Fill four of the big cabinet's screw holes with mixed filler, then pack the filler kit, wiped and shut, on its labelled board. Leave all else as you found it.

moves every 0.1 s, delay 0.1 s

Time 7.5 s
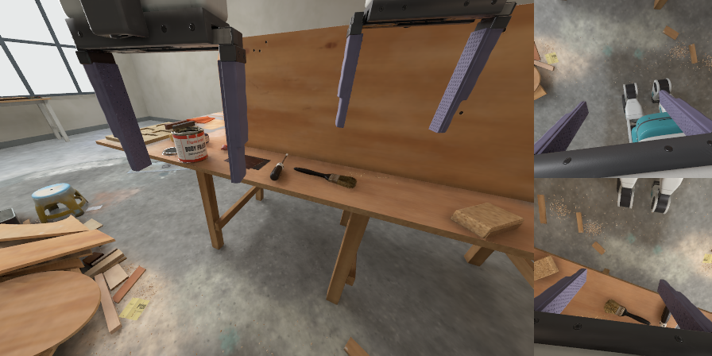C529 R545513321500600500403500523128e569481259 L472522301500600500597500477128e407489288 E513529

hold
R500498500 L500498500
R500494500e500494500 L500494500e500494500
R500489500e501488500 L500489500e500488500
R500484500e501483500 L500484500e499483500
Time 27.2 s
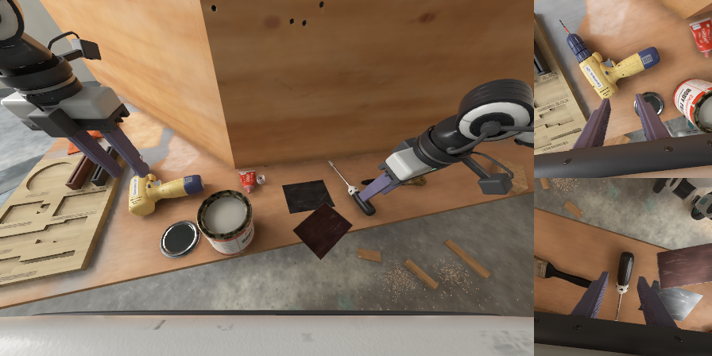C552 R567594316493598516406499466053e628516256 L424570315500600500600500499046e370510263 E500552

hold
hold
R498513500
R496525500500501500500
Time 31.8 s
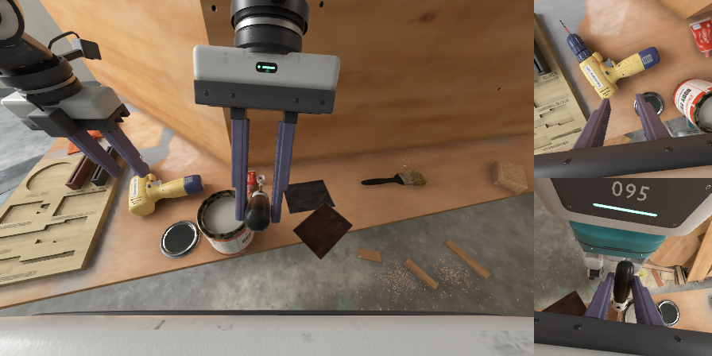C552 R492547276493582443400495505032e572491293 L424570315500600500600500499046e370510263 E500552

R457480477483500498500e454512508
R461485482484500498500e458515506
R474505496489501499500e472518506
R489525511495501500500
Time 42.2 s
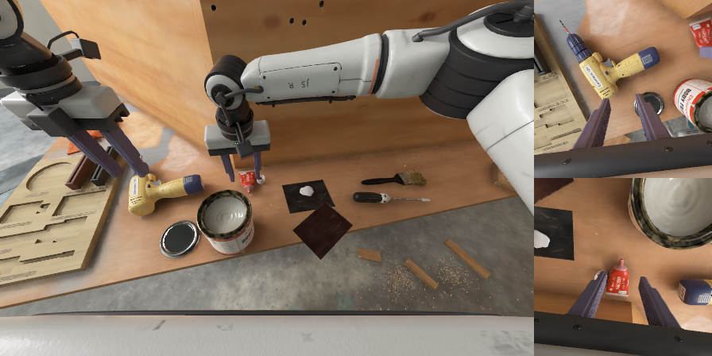C552 R482594331499599510401500487058e554514303 L424570315500600500600500499046e370510263 E500552

R503525499500498500500
R502528499
R501524500
R500517500
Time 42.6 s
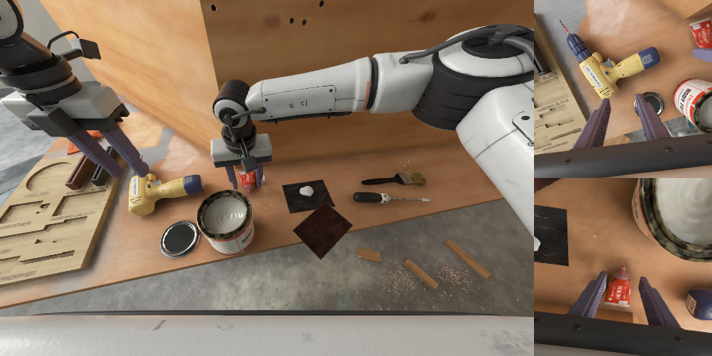C552 R483604330499599510401500485058e554518304 L424570315500600500600500499046e370510263 E500552

R500510500
R500504500
hold
hold
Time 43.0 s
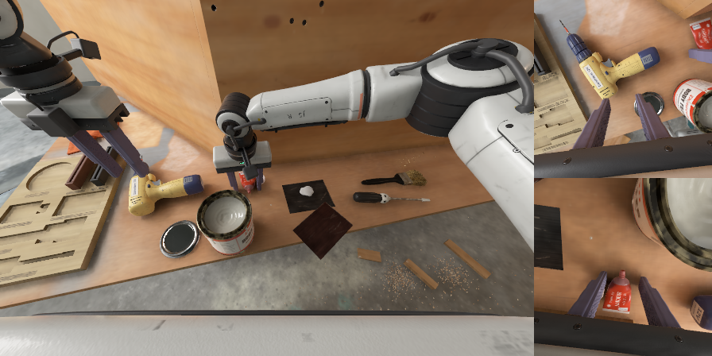C552 R483608330499599510401500485058e554521304 L424570315500600500600500499046e370510263 E500552

R500500500500500500497
hold
hold
R500500500500500500497
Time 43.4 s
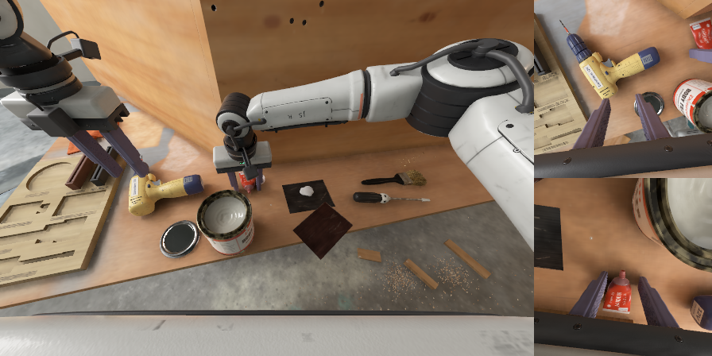C552 R483608330499599510401500485055e554521304 L424570315500600500600500499046e370510263 E500552

hold
R500500500500500500497
hold
R500500500500500500497
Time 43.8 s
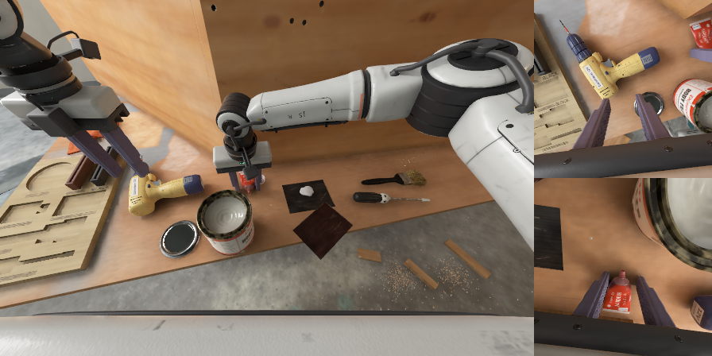C552 R483608330499599510401500485050e554521304 L424570315500600500600500499046e370510263 E500552

hold
R500499500500500500497
hold
R500500500500500500497
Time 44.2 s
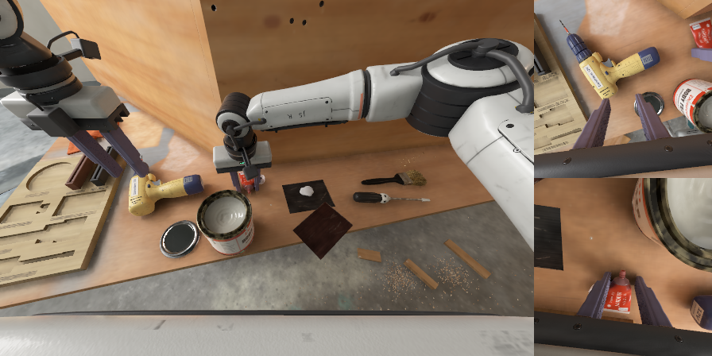C552 R483608330499599510401500485044e554521304 L424570315500600500600500499046e370510263 E500552

hold
R500500500500500500497
hold
R500500500500500500497
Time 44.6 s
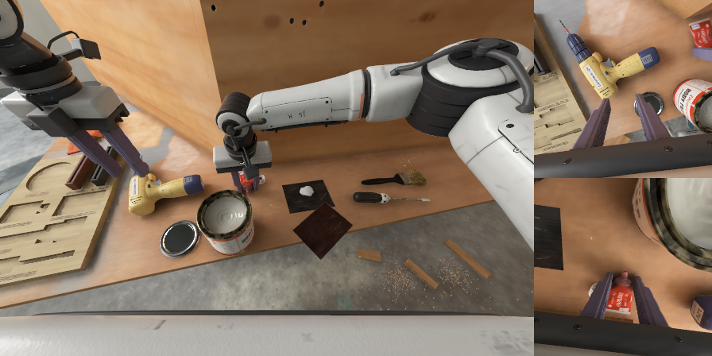C552 R483608330499599510401500485038e554521304 L424570315500600500600500499046e370510263 E500552

hold
R500500500500500500497
hold
hold
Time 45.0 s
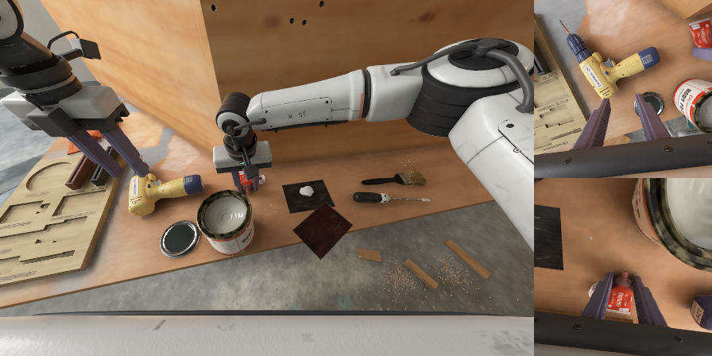C552 R483608330499599510401500485036e554521304 L424570315500600500600500499046e370510263 E500552

hold
hold
R500491500 L507503503501499500500
R501480500 L517506506
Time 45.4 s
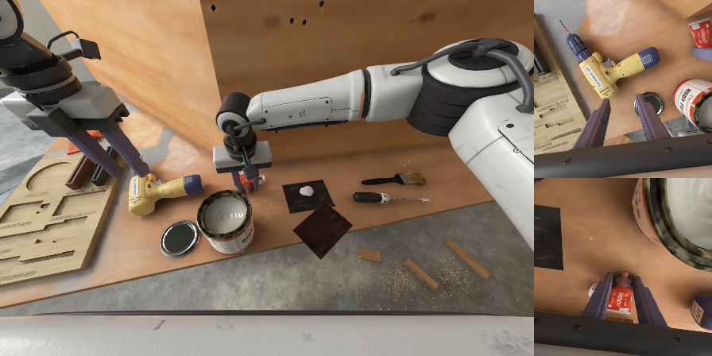C552 R483608330499599510401500485036e554521304 L424570315500600500600500500046e370510263 E500552

R507471500 L529510510501498500500
R515468498e517478496 L539513514502496500500e522489529
R528472497 L545515516503496500500e527489532
R541481496 L546515517504496500500e531493533
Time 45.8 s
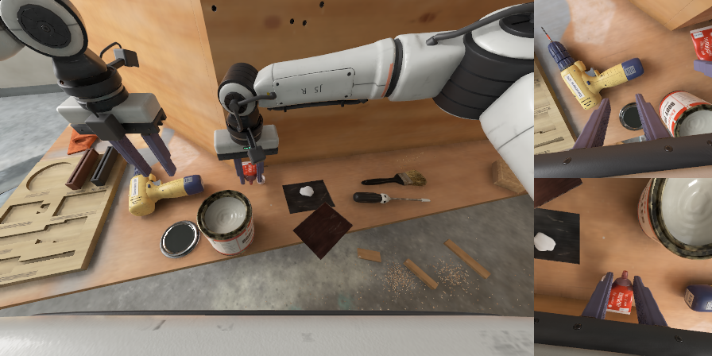C552 R488595330498599511401500485036e559514303 L438576320499600502600501504046e377507272 E500552

R546486496 L547516517503496500500e533496532
R547486496 L546516517503496500500e535497530
R547486495 L546516517503496499500e537499528
R547486495 L546515517504496499500
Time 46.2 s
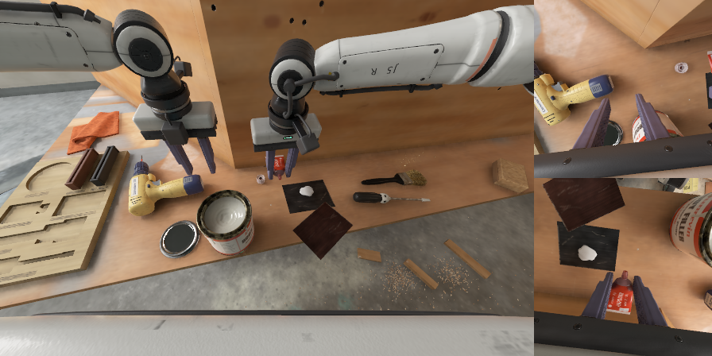C552 R508588328498599511401500485036e578509299 L459583327498600506600501510046e392504286 E500552

R547487495 L546515517504496500500
R547486496 L546516516503496500500
R547486495 L545516517503496500500
R546486495e536498473 L542514516503497499500e541506514
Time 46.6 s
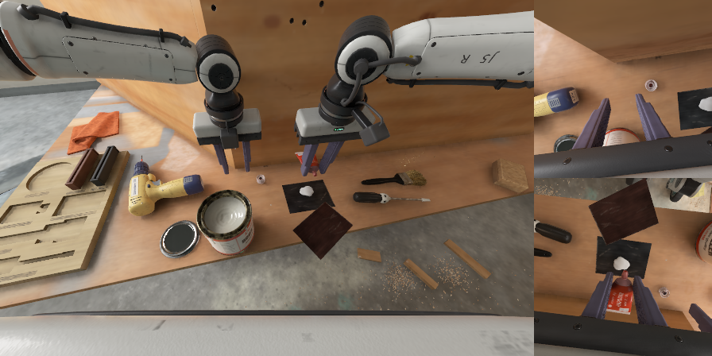C552 R530582325498599511401500485036e597507290 L480590334497599510599501516046e411506298 E500552

R545487495e533499472 L532510512503497499500
R542487496e529502473 L520506508
R532491497e520503480 L509503504
R520494498e512502487
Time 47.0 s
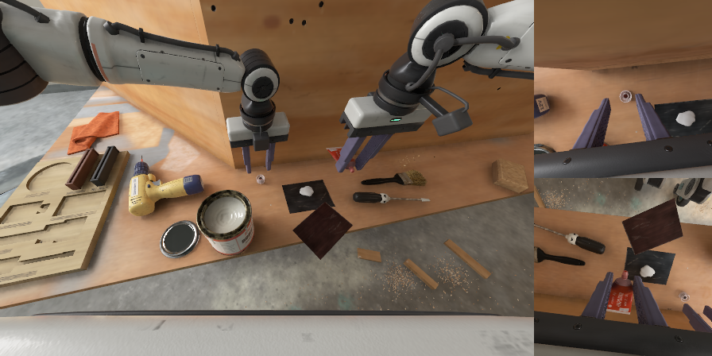C552 R549576323498599511401499485036e612508277 L492594338497599513598501520046e426509302 E500552

R509497499e505500494 L500500501
L500500501501500500500
hold
hold
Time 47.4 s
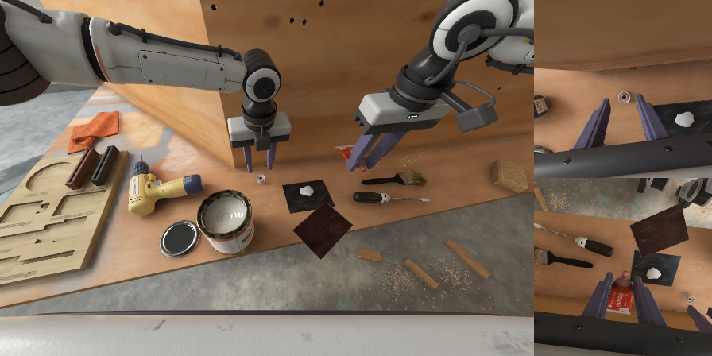C552 R552575323498599510401500485036e616508273 L492594339497599514598500520046e427509302 E500552

R500500500 L501513500
L501525500
L501528500
L501524500
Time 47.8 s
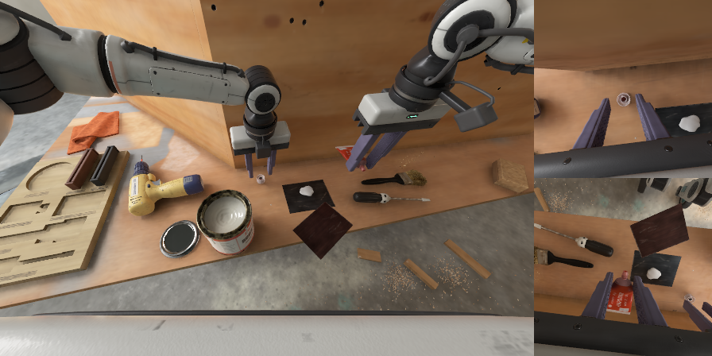C552 R552575323499599510401500485036e615508274 L493601339497599514598500520046e427512303 E500552

L500517500
L500509500
L500504500
hold
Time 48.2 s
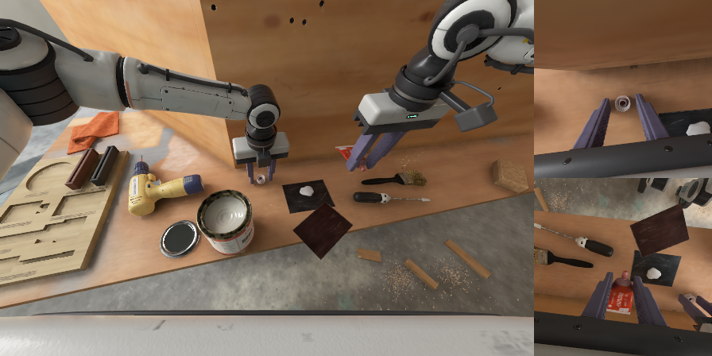C552 R552575323499599510401500485036e615508274 L493607339497599514598500520046e428516304 E500552

hold
hold
L500499500500500500460
L500499500500500500460
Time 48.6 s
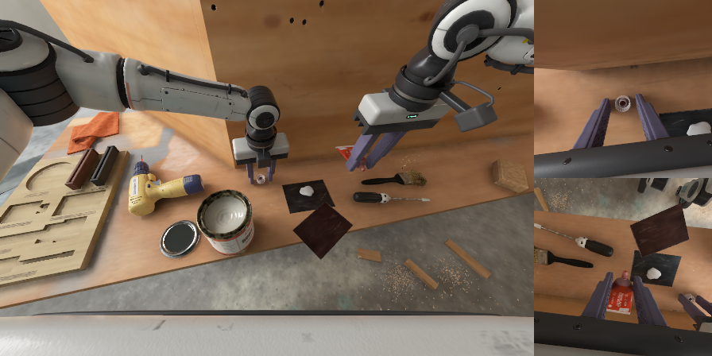C552 R552575323499599510401500485036e615508274 L493608339497599514598500520046e428516304 E500552

L500500500500500500460
hold
hold
L500500500500500500473
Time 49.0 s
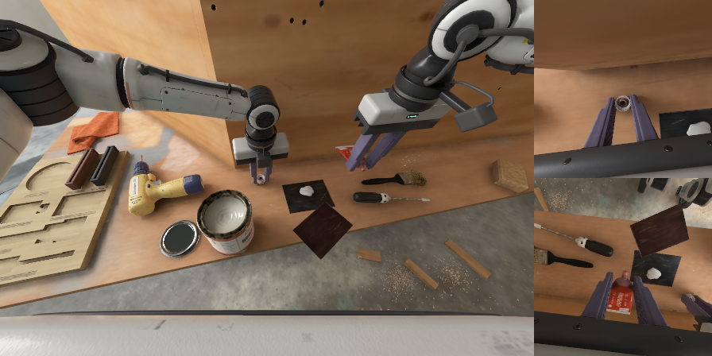C552 R552575323499599510401500485036e615508274 L493608339497599514598500520025e428516304 E500552

hold
hold
hold
hold
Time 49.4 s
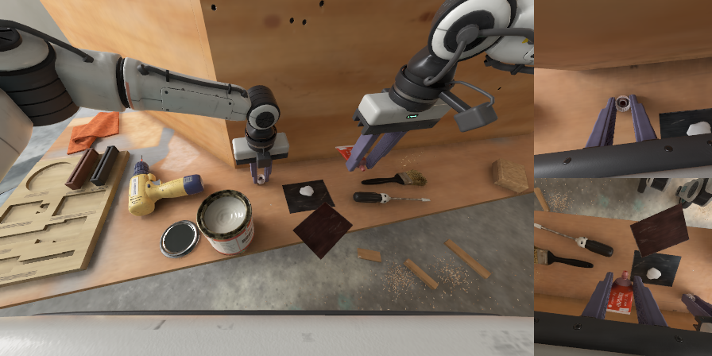C552 R552575323499599510401500485036e615508274 L493608339497599514598500520025e428516304 E500552

hold
hold
L500489500
L499478499e497486497
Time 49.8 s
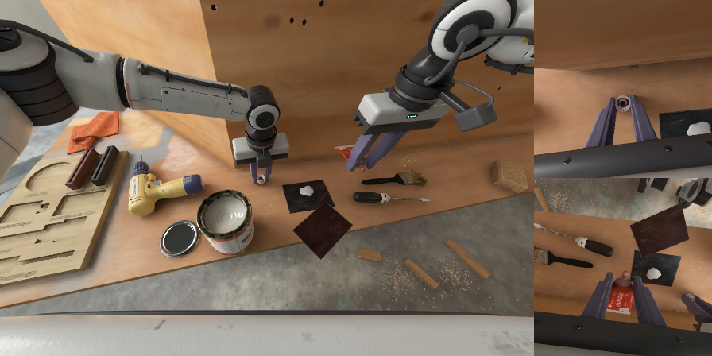C552 R552575323499599510401500485036e615508274 L493607339497599514598500520025e428516304 E500552

L492470496500502500500e489480494
L483468492499504500500
L470475486499507500500
L459485481500509500500
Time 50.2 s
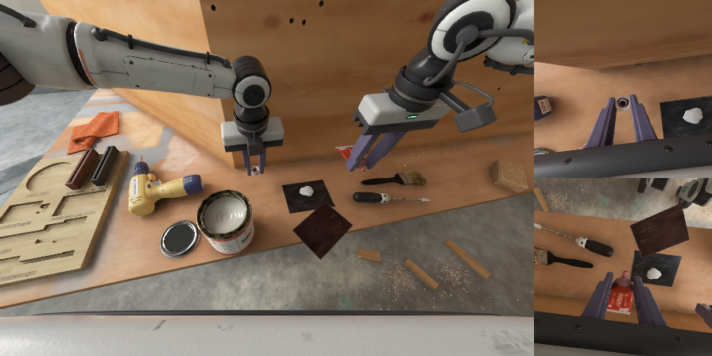C552 R552575323499599510401500485036e615508274 L487594336498599514599500515025e423509302 E500552

L454491478500510500500e452493480
L453493477499511501500e453494476
L454497477499511501500e454498473
L453500477499511501500
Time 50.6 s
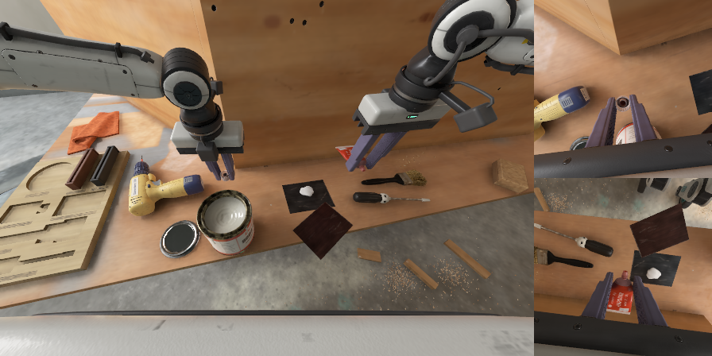C552 R552575323498599510401500485036e615508274 L467590327501599515600499499025e401506293 E500552

L452500478499511501500
R500500500 L453500477499511501500
L453501477499511501500
L453501477499511501500
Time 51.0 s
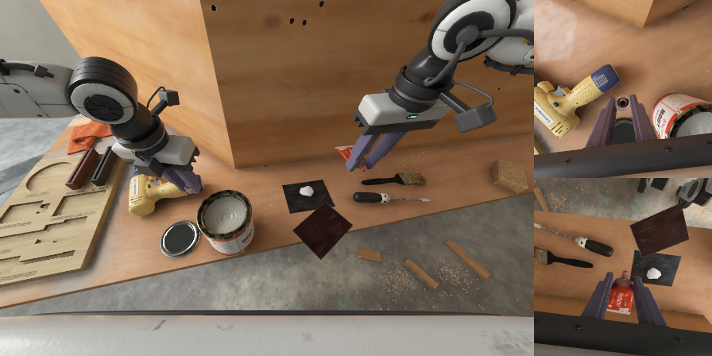C552 R552575323498599510401500485036e616508274 L446590317503599514598500482025e380509277 E500552

L453501478499510501500
L453501478500510501500
L453502478500511501500
L453504478499511501500
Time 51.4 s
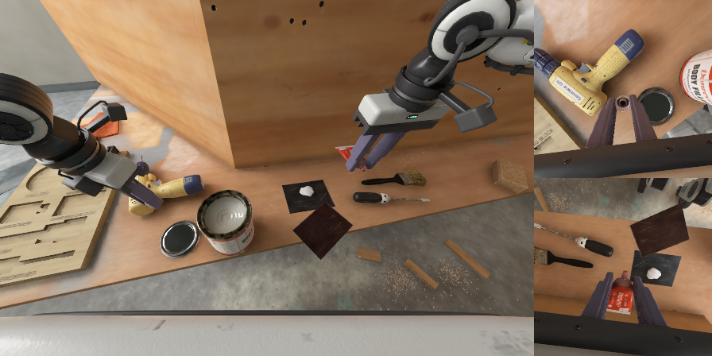C552 R552575323498599510401500485036e616508274 L425590307505599514594500466025e364519254 E500552

L453507478499511501500
L454510478499510501500
L457515480500509501500e501529451
L462520483500508501500e504525459
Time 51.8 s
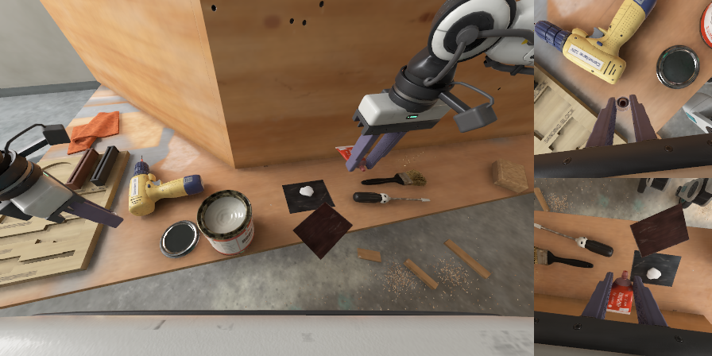C552 R552575323498599510401500485036e616508274 L405594297508599512587500451025e359532229 E500552

L475527489499506501500e504515476
L489531495
L497523499
L500514499
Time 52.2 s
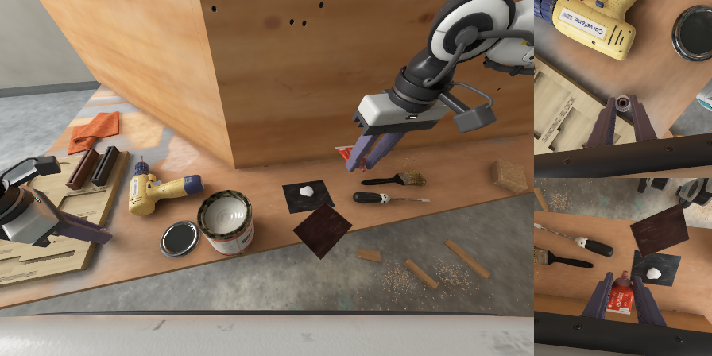C552 R552575323499599510401500485036e616508274 L396606293508599511583499444025e360540217 E500552

L500506500
hold
hold
hold
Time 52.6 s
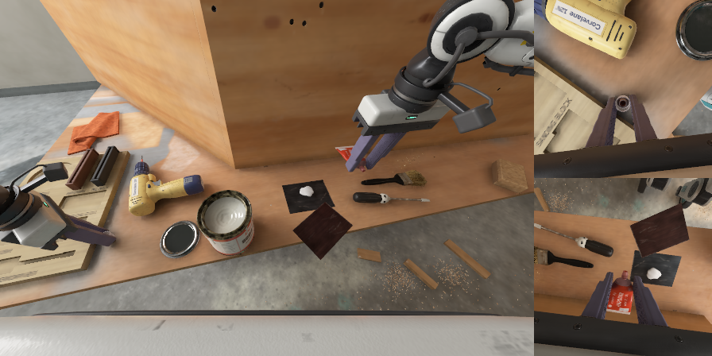C552 R552575323499599510401500485036e615508274 L396608293508599511583500445025e360540217 E500552

L500500500500500500521
hold
hold
hold
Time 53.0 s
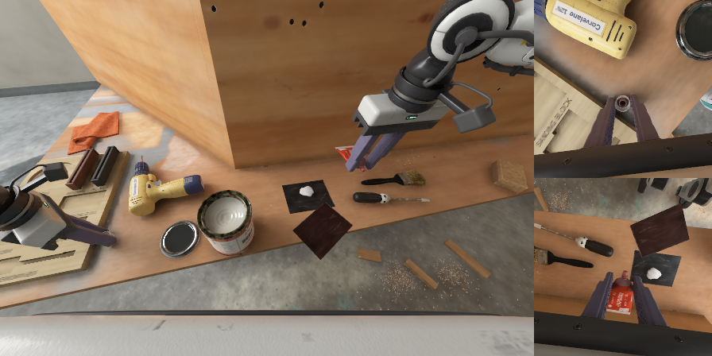C552 R552575323499599510401500485036e615508274 L397608293508599511583499444039e360540217 E500552

hold
hold
hold
hold
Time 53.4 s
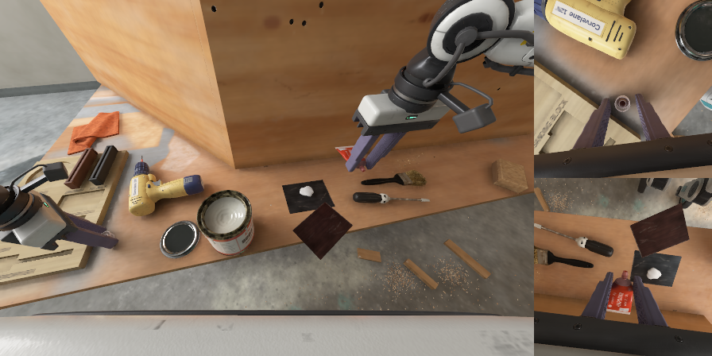C552 R552575323499599510401500485036e615508274 L396608293508599511583500445045e360539217 E500552

hold
hold
L500493500
L500480500
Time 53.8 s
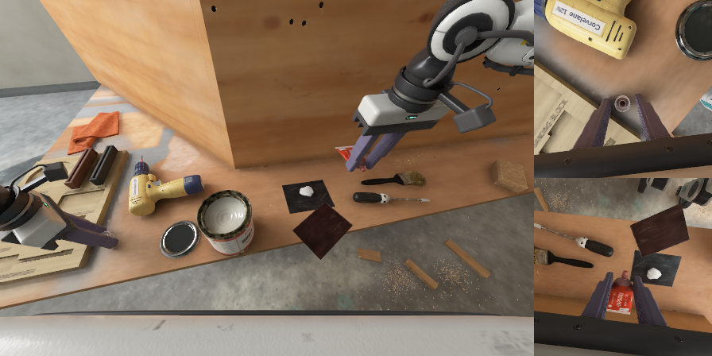C552 R552575323499599510401500485036e615508274 L396608293508599511583500445045e360539217 E500552

R496499499501498500500 L503469501499500498500
R488498498502496500500 L510463504498501495500
R475497497503492499500 L520466508495502490500
R462496494505487499500 L532473513491503483500
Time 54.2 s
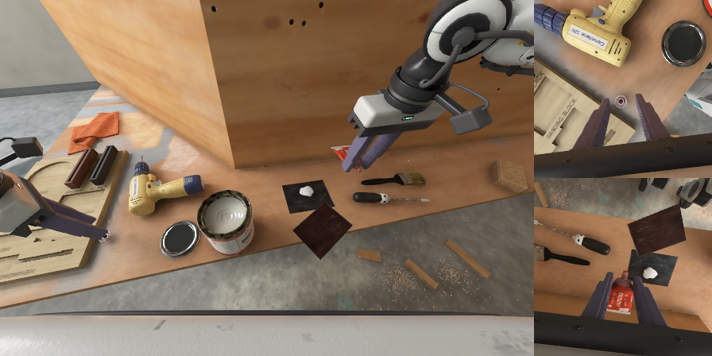C552 R548575322498599512402501480036e614508275 L399593294513599509583494444046e360538219 E500552

R453494493506483499500 L540478517489504479500
R450493492506482499500e470486520 L542479517488504477500
R449494492506482499500e467485519 L543479517488504477500
R449494492507482499500 L543477517489503477500
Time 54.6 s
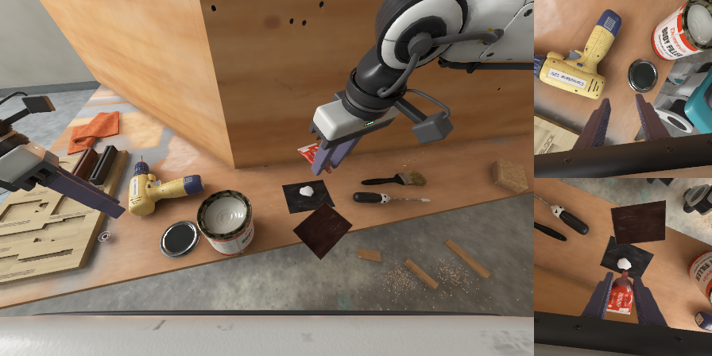C552 R528572319497598520410506456036e604503283 L417583301544589490572459444046e359529236 E500552

R449493492507482499500 L542477517489503477500e510483539
R448493491506482499500 L542476518489503476500e513484540
R448494492506482499500 L541475518489503476500e515495541
R449493492507482500500 L540476518489503477500e516507540
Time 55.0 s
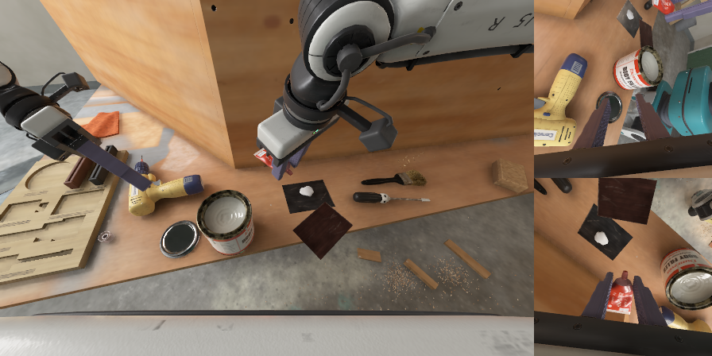C552 R504569316492596529426514434036e586497291 L436572309570566473548428451046e364520254 E500552

R452493492506484500500 L538477517489503478500e517516538
R457494493505485500500 L534478515490503480500e516522531
R461495493505486500500 L529481514492502483500
R469496494504489500500 L523485511494501486500e512530517
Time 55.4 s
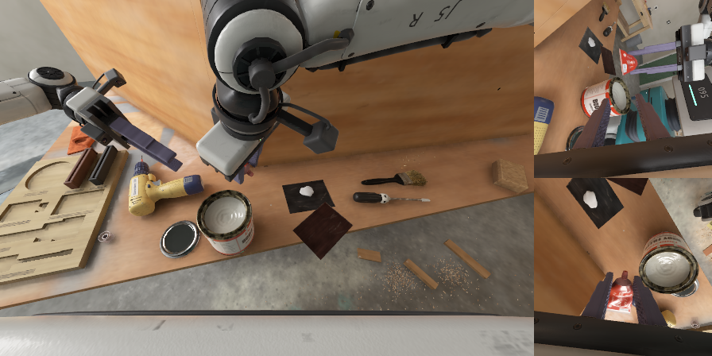C552 R484566312486593534445521419036e569494295 L452562316585535460520409463046e372526271 E500552

R478497496503493500500 L516489507495501490500e509530510
R489498498502496500500 L507495503497500495500
R497499500 L502498501
hold
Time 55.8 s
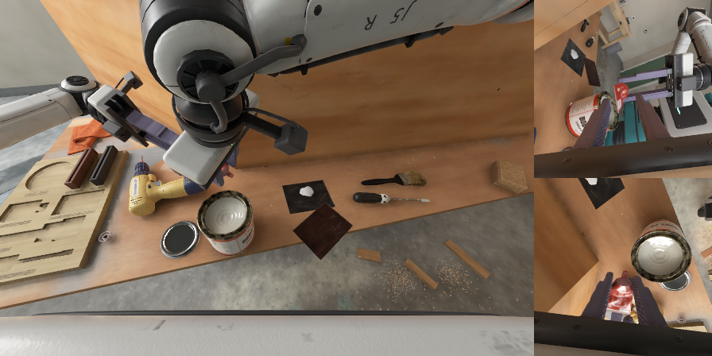C552 R476566311483592536453525415036e561493295 L458559319588522457508405468046e376537277 E500552

hold
L512503495500502500500e502508501
L523506490500503501500e505513505
R501500500 L524507489e503515501
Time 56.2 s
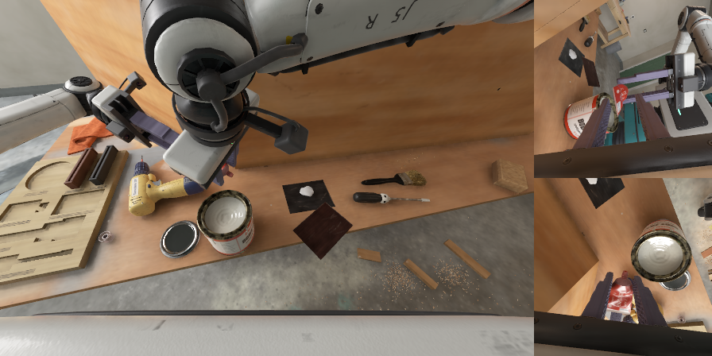C552 R476565311483592536453525415036e561493296 L461559317587522455508406468046e377538277 E500552

L520505491e501511499
L514504493e501509499
L508502495e501507500
L504501498
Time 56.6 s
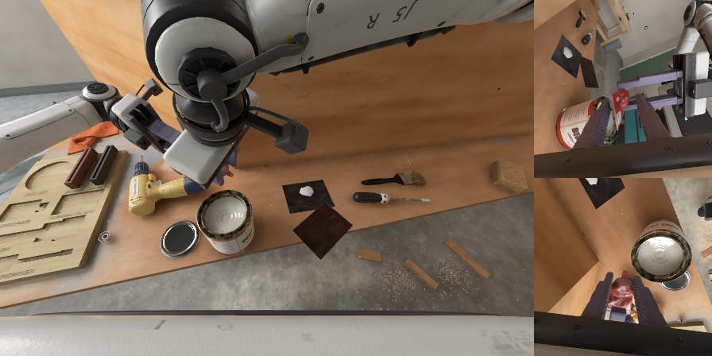C552 R476565311483592536453525415036e561493296 L469561314586523455508406468046e378543277 E500552

L501500500
hold
hold
L500500500500500500497
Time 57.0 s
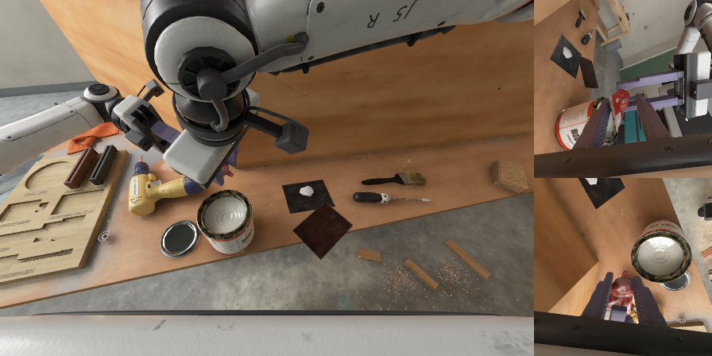C552 R476565311483592536453525415036e561493296 L470561313586523455508406468046e378544277 E500552

L500500500500500500496
L500500500500500500509
hold
L500500500500500500497
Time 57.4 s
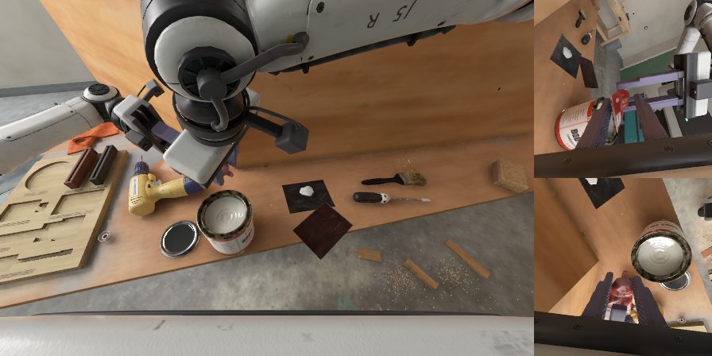C552 R476565311483592536453525415036e561493296 L470561313586523455508406468042e378544277 E500552

hold
hold
L500500500500500500497
hold
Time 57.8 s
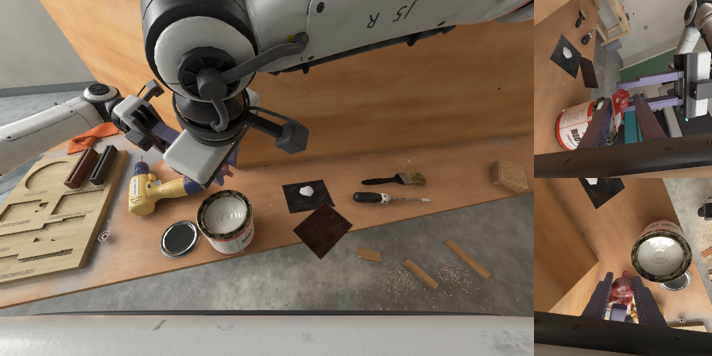C552 R476565311483592536453525415036e561493296 L470561313586523455508406468036e378544277 E500552

L500500500500500500497
hold
L500500500500500500497
hold
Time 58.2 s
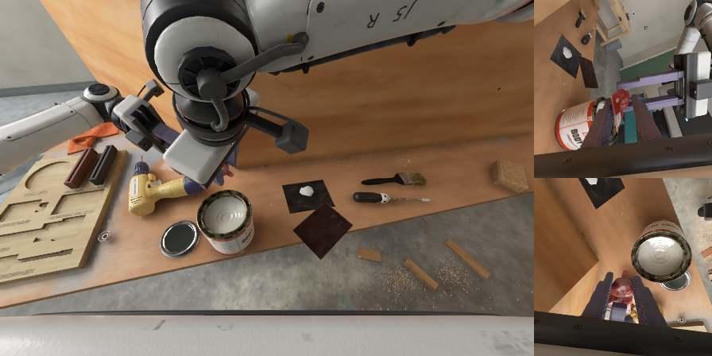C552 R476565311483592536453525415036e561493296 L470561313586523455508406468030e378544277 E500552

L500500500500500500497
hold
L500500500500500500497
hold
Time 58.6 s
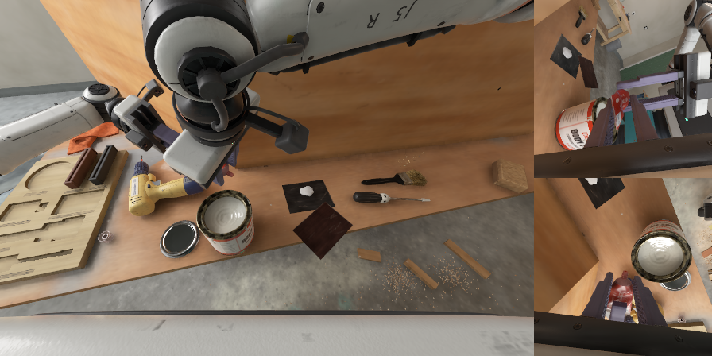C552 R476565311483592536453525415036e561493296 L470562314586523455508406468024e378544277 E500552

L500500500500500500497
hold
L500499499500500500497
hold
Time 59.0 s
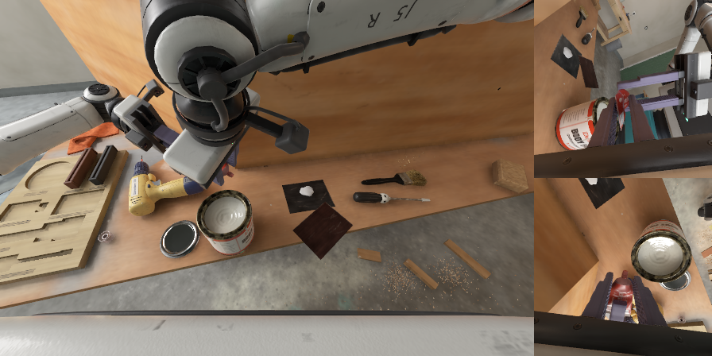C552 R476565311483592536453525415036e561493295 L470562314586523455508406468018e378544277 E500552

L500499500500501499497
R500500501500500500497 L500500500
L501500500499500500500
hold
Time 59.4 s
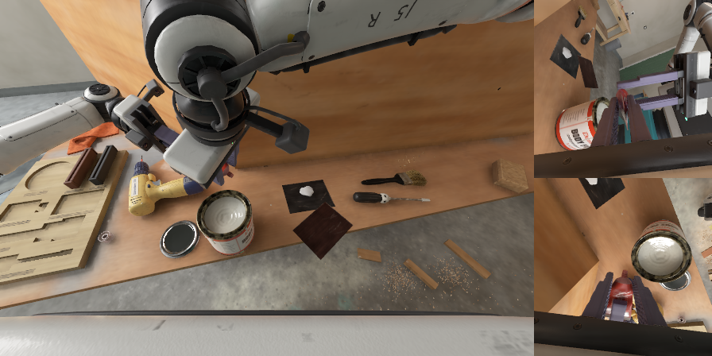C552 R476565311483592536453525415036e561493295 L470561314586522455508406468016e378544277 E500552

L500500499500500500500
hold
hold
hold
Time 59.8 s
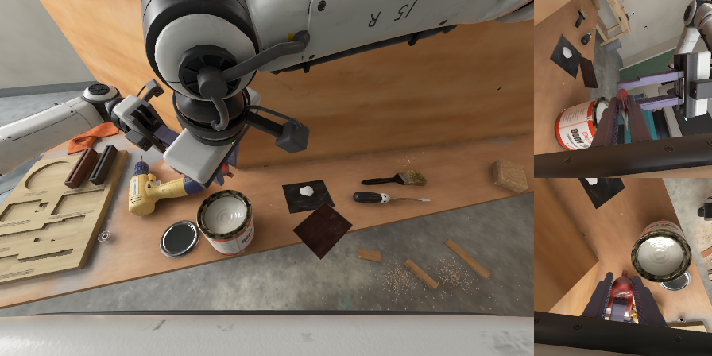C552 R476565311483592536453525415036e561493296 L470561314586522455508405468016e378544277 E500552

hold
R500501500500500500525
hold
hold
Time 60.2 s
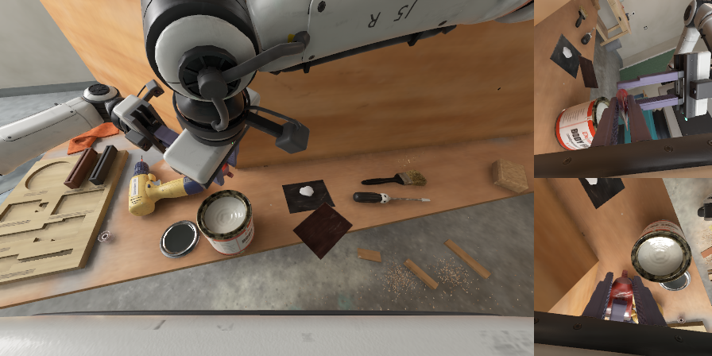C552 R476565311483592536453525415036e561493296 L470561314586522455508405468016e378544277 E500552

hold
hold
hold
hold
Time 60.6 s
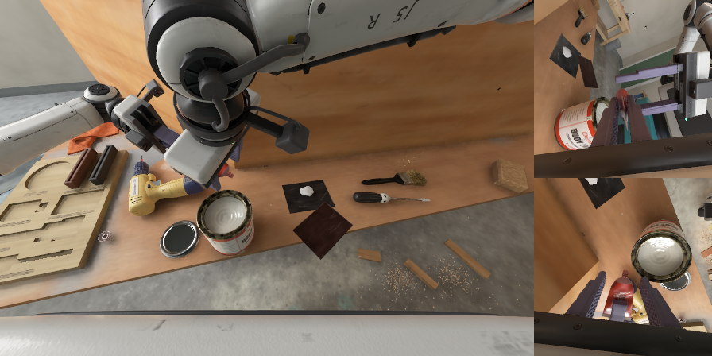C552 R476565311483592536453525415061e561493296 L470561313586522455508405468016e378544277 E500552

hold
hold
hold
R500497499
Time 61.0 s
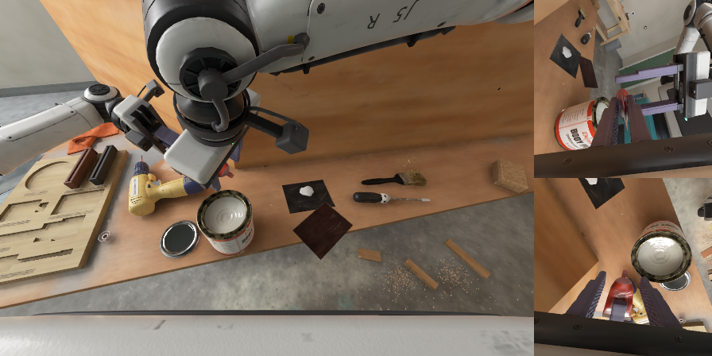C552 R476565311483592536453525415061e561493296 L470561313586522455508405468016e378544277 E500552

R501492497
R504482492499501501500
R508470486497502502500
R511473484493506504500
